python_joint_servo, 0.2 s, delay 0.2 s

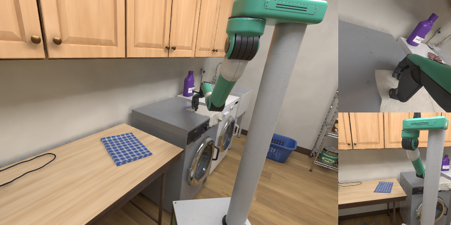R joints 100 30 70 8 -64 -11, 3 -728 870, 2 0 -100, 0 -100 0, 39, tips 20 29 153, 29 88 154, 6 89 154. Camera 517 780 1393, -17 -92 -35, -99 15 8
arm.servo_j([1.741, 0.527, 1.227, 0.136, -1.121, -0.185])
arm.gripper.move(0.039)
arm.move_thumb(0.020, 0.029, 0.153)
arm.move_index(0.029, 0.088, 0.154)
arm.move_middle(0.006, 0.089, 0.154)

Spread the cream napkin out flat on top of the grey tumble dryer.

arm.servo_j([1.655, 0.503, 1.255, 0.082, -1.115, -0.090])
arm.gripper.move(0.040)
arm.move_thumb(0.022, 0.029, 0.153)
arm.move_index(0.030, 0.088, 0.155)
